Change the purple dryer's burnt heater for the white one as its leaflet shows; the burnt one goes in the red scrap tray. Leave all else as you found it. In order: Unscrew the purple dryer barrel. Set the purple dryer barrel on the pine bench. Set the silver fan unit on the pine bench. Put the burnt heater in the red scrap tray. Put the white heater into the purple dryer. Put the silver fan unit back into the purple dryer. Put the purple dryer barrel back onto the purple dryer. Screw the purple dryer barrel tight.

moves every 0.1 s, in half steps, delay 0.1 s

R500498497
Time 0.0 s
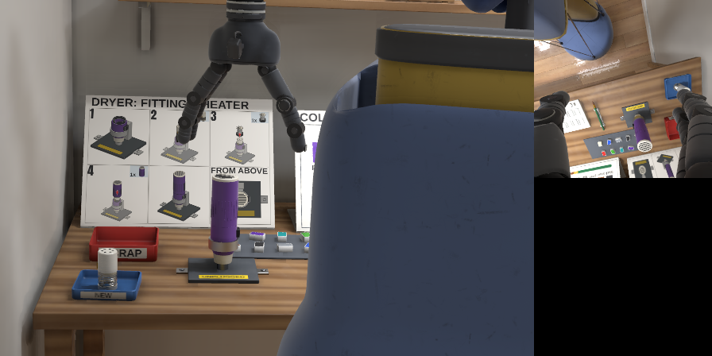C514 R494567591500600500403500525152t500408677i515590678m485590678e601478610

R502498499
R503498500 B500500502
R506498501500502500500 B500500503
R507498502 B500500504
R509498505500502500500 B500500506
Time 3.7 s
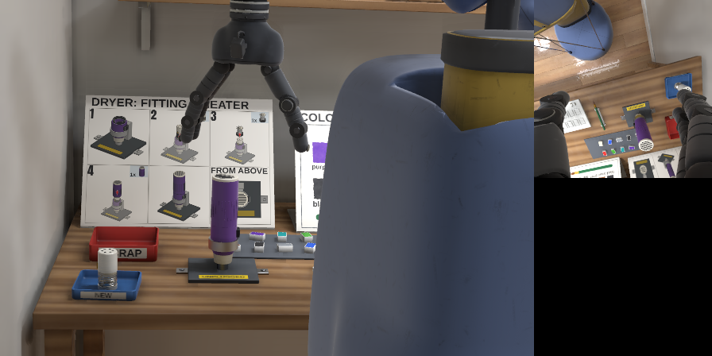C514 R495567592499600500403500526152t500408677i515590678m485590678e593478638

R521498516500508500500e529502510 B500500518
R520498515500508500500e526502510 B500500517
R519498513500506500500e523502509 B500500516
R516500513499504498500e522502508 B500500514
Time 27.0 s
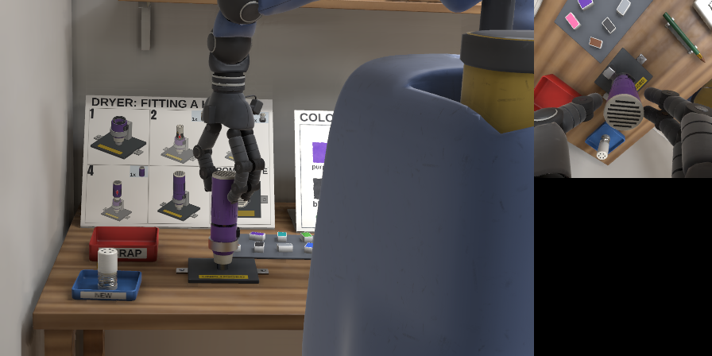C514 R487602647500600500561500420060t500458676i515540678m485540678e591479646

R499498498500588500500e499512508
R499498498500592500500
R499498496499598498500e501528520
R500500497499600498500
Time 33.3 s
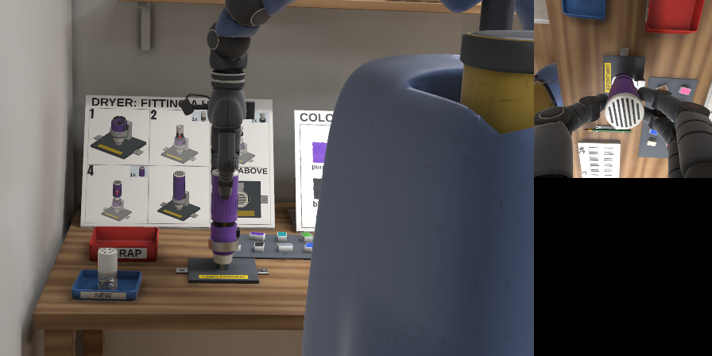C514 R487601647500600500495500600039t500468676i515530677m485529677e579453615

R500444497
R500434497
R497430497
R497432497
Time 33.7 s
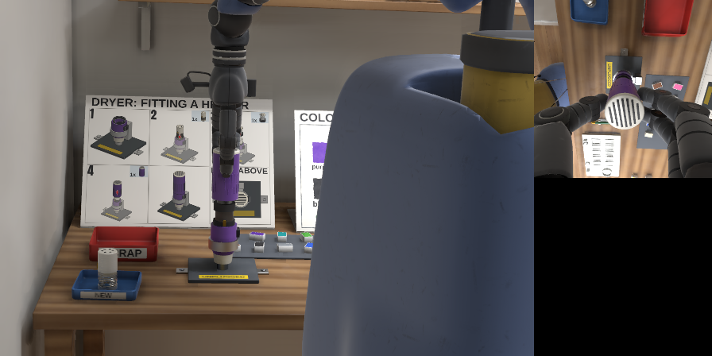C514 R487589647500600500495500600039t500468676i515530677m485529677e583449611

R499442498
R499456498
R499476498
hold
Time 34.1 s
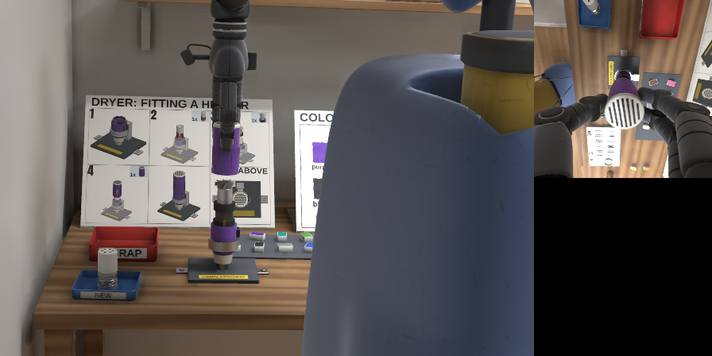C514 R487578647500600500495500600039t500468676i515530677m485529677e586445606

hold
hold
R510498484
R523500468
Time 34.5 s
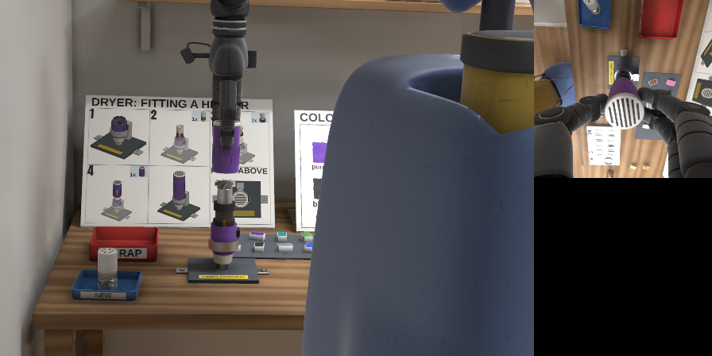C514 R487578647500600500495500600039t500468676i515530677m485530677e586445606

R542508447501502502500e545496515
R554524433501504502500e558506533
R555552435e542514538
R547574444500502500500
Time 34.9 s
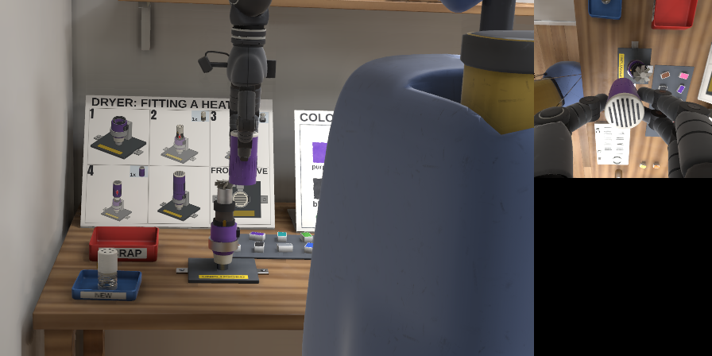C514 R496582636499600501497499600039t500468676i515530677m485529677e596443608

R538586451
R536592453499502498500
R536592455500504500500e483530537
R536592455
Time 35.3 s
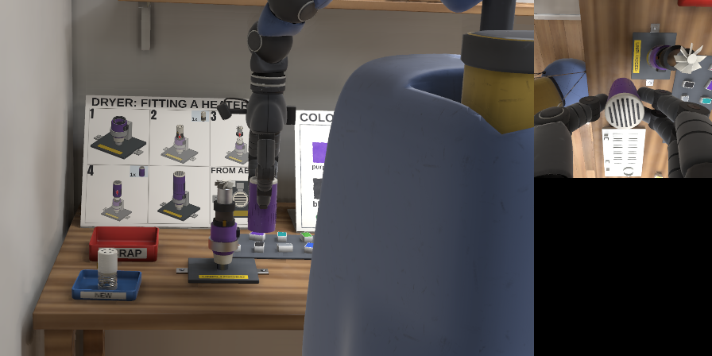C514 R505601625500600501498499600039t500468676i515530677m485529677e597448615

R534590457
R531588462500502500500
R520572474e467534529
R509554485
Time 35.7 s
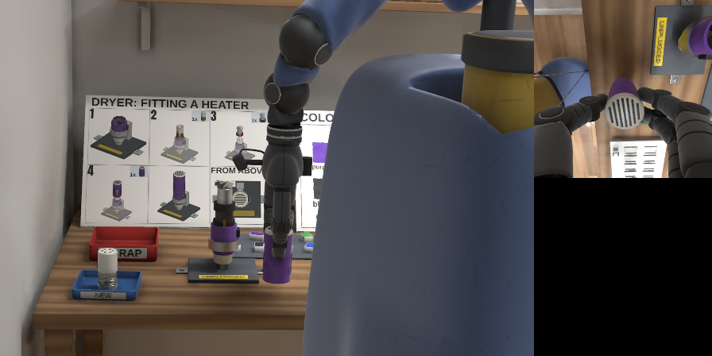C514 R512621617499600501500499600039t500468676i515530677m485529677e592456623

R502534493
R500520497
R500508497
Rt500520494i500486497m500487497
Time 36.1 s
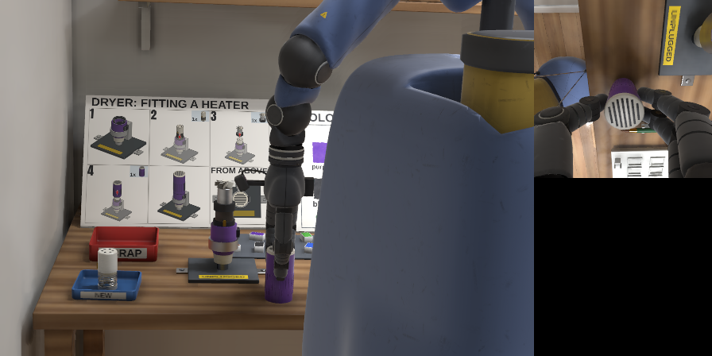C514 R512627616499600501500499600038t500468676i515529677m485529677e587460627

hold
Rt500521493i500485496m500486497
Rt500516495i500488497m500489497
R499504498t500505499i500496499m500496499
R499502498t500499500i500501500m500501500
Rt500498500i500502500m500502500
Rt500497500i500503500m500503500
Rt500496500i500504500m500504500
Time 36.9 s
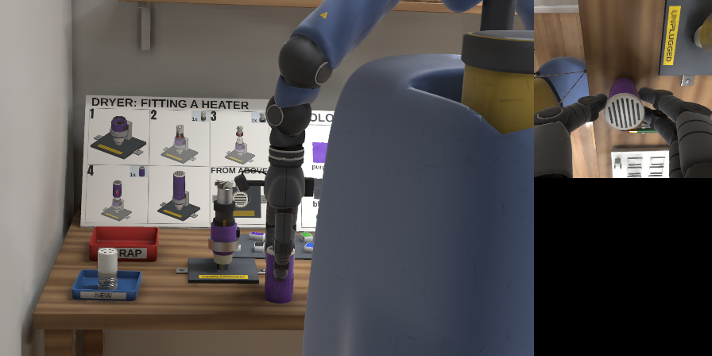C514 R512628616499600501500499600043t500466676i515532677m485532677e587460627

R499496498t500489500i500510500m500510500
R500482497t500491501m500509501
R500464497t500499501i500501501m500501501
R499436498t500504500e534466472
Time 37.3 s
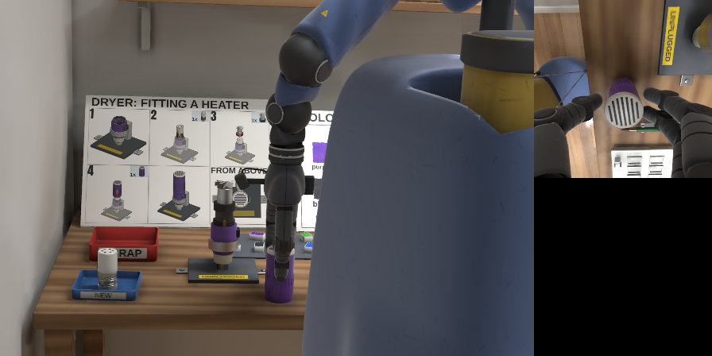C514 R513626617499600501500499600061t500457677i515540677m485540678e588459626

R494412505m500497500e542456460
R480406519502500499500i500499500m500499500
R465412536
R452420549502500499500
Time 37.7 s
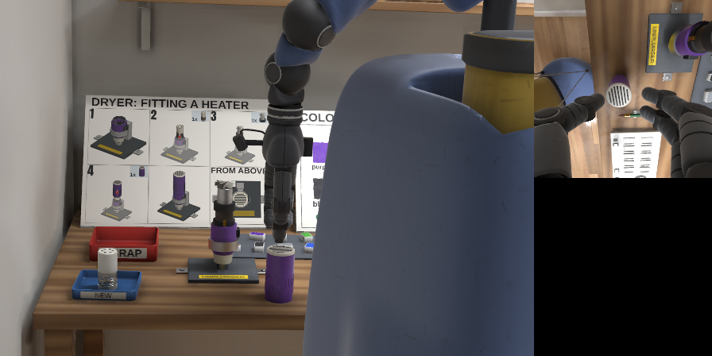C514 R511610618499600502500498600053t500461676i515537678m485537678e596451619

R446424554e493482472
R443436560503500500500
R438450563504500499500
R435472569504500499500
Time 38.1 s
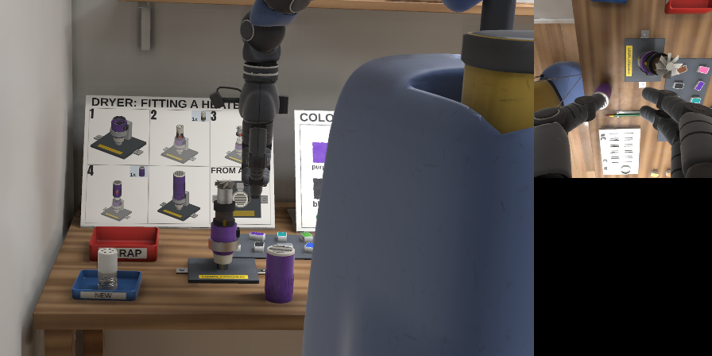C514 R499593632499600503500497600053t500462676i515537678m485537678e596447613

R436488567
R452498552503500500500
R470498532
R484498513
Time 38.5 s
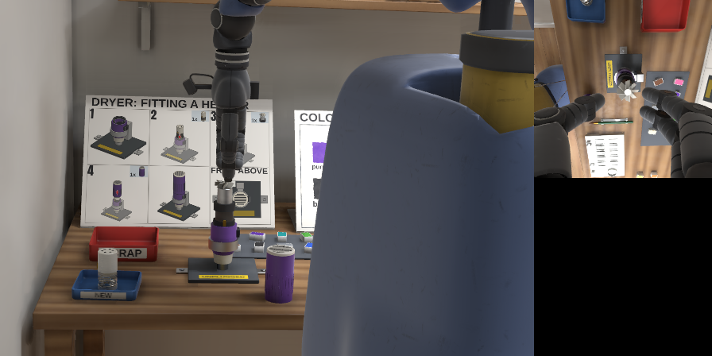C514 R488591646500600504500496600053t500462676i515537678m485537678e586450614

R496498501503500500500
hold
hold
R499512496
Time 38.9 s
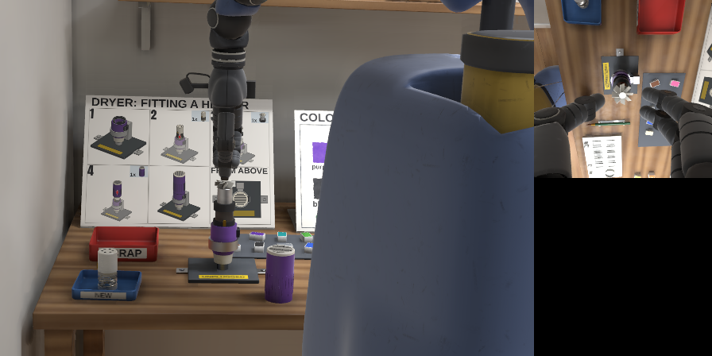C514 R487591647500600505500495600053t500462676i515537678m485537678e584451614

R499526496
R499542496
R499550496t500504500i500496500m500496500e480522519
R499546496t500512500i500488500m500488500
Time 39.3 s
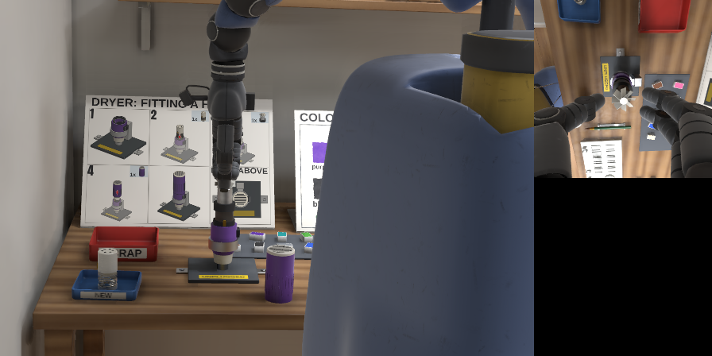C514 R487598647500600505500495600053t500462676i515537678m485537678e582453616

R499532496i500488500m500488500
R499516498501500502500t500512500i500488500m500488500
Rt500512500i500487500m500488500
Rt500502500i500499500m500499500
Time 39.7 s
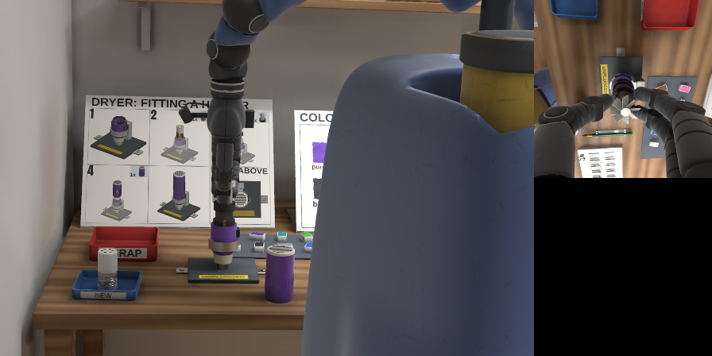C514 R487604647500600505500495600027t500475676i515524678m485524678e580456619

Rt500504499i500496499m500496499
Rt500507497i500495498m500494498
Rt500511496i500491497m500491497
hold
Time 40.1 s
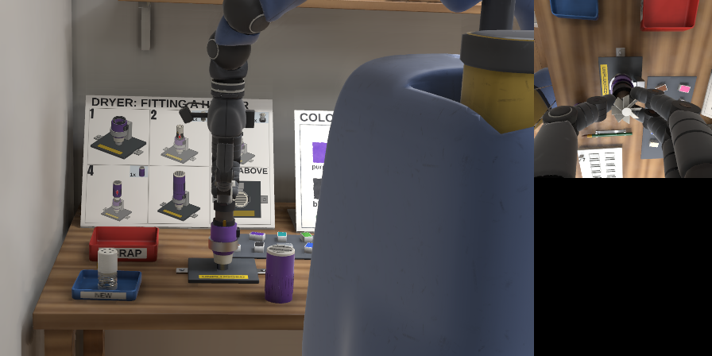C514 R487604647500600505500495600019t500479676i515520678m485521678e580456619

Rm500492498
Ri500493498
R500494497t500509497
R500482497m500491497
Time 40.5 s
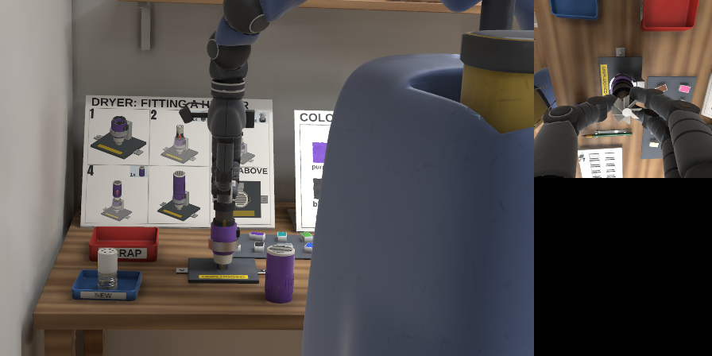C514 R487604647500600505500495600017t500480676i515519677m485520678e580456619

R500470497t500510497
R499464498i500493498
R497464497
R497478497
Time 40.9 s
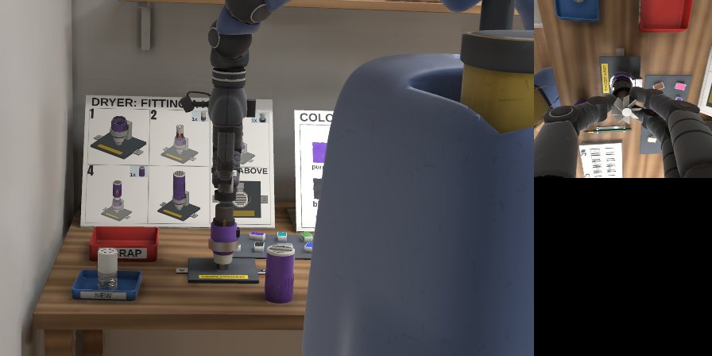C514 R487598647499600506500494600017t500480676i515519678m485520678e582454617

hold
R499498498
hold
R498496494
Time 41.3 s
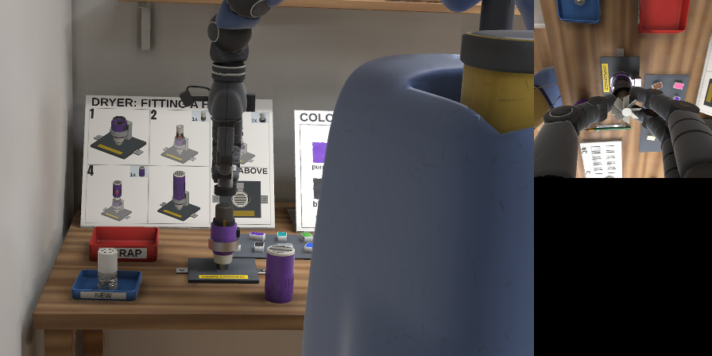C514 R487597647499600506500494600017t500480676i515519678m485520678e582453616

R494498479
R487500462
R475508435
R467520416
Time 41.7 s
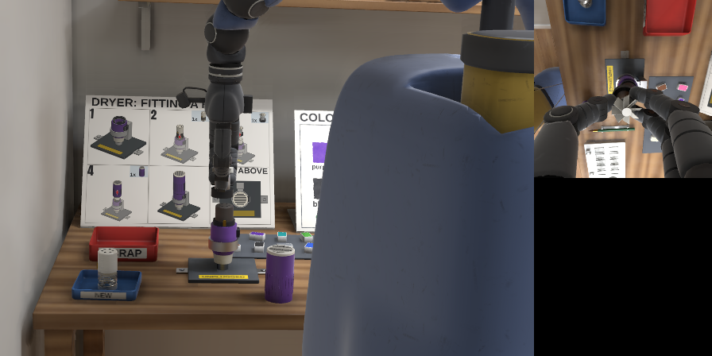C514 R485597643499600505500495600017t500480676i515519678m485520678e581453615

R468546413
R471570423501500502500e444530504
R474584431e439538511
R477588434e437544515
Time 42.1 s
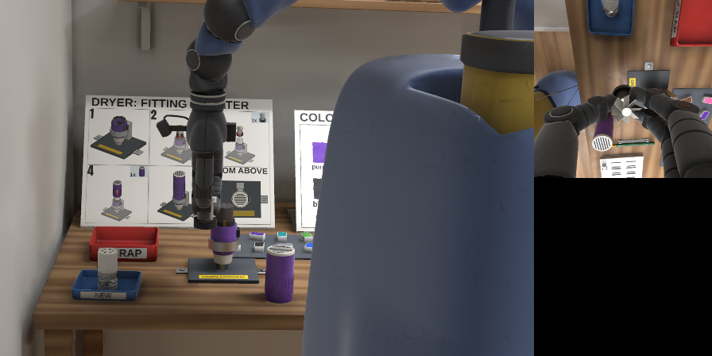C514 R478609624499600506500494600017t500480676i515519678m485520678e572456614

R478588438e436550516
R480586444
R487572462e458558534
R495554481e479560550
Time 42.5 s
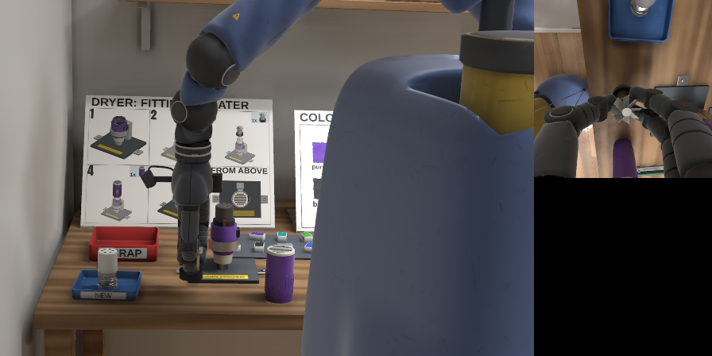C514 R473628612499600506500494600017t500480676i515519678m485520678e557466616

R499536493500500503500e492544540
R500522497e494524521
R500508497
hold
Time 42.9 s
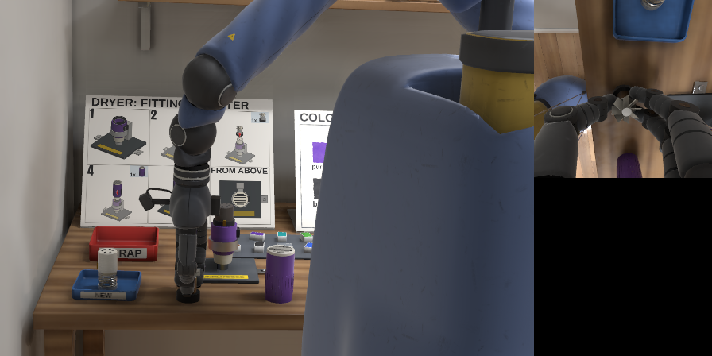C514 R473635611498600506500494600016t500480676i515519678m485520678e554474623

hold
hold
R500498500t500508497i500494498m500493498
Rt500503499i500498499m500498499
Rt500499500i500501500m500501500
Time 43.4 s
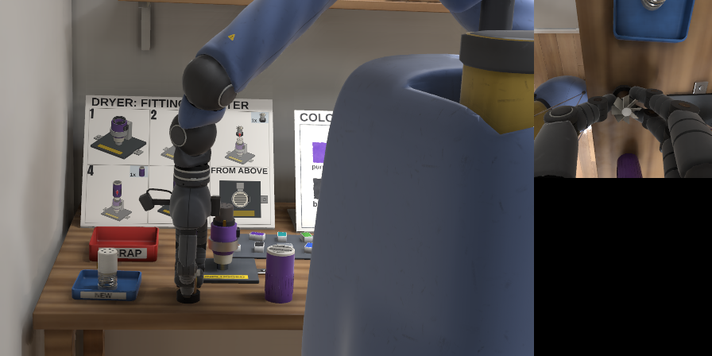C514 R473635611498600506500494600017t500480676i515519678m485520678e554475623

Rt500498500i500502500m500502500
Rt500497500i500503500m500503500
Rt500496500i500505500m500504500
Rt500488500i500514500m500513500
R500494497t500485500i500515500m500515500
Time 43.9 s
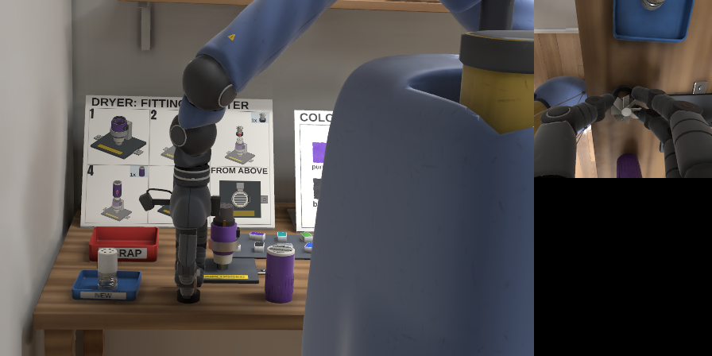C514 R473635611498600506500494600025t500475676i515523678m485524678e554475623

R500484497t500488500m500511500
R499468498t500498500i500502500m500502500
R501442502t500499500i500501500m500501500
R504422507m500499500
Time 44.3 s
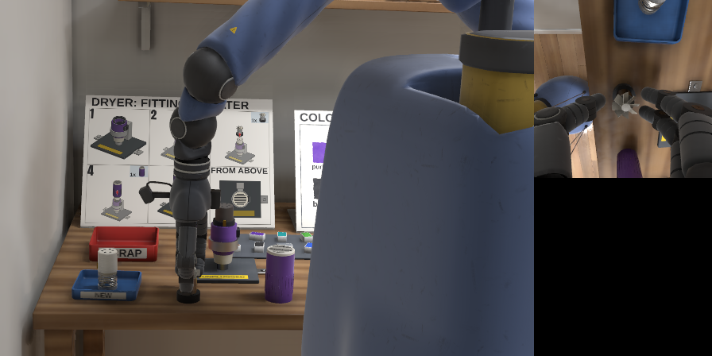C514 R473631611498600506500494600049t500463676i515535678m485535678e556473623

R510416525t500499500
R517420546499502498500
R522426562497504497500e557468500
R524434568e554472500
